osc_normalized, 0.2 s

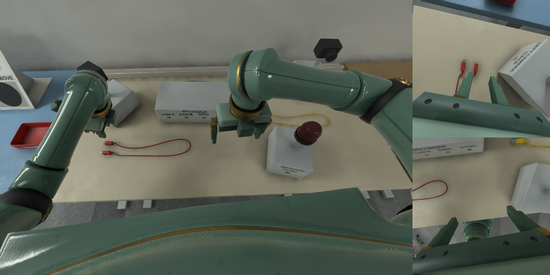R 329 -115 188, 0 0 -100, 0 -100 0, 110. L 462 306 91, 6 32 -95, 99 -14 2, 36. Base. Camera 117 -7 595, 47 -6 -88, -12 -99 0

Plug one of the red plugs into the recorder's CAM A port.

[0.000, 0.000, 0.000, 0.000, 0.000, 0.000, -1.00, -0.016, -0.029, -0.054, 0.015, 0.021, 0.098, 0.40, 0.000, 0.000, 0.000]
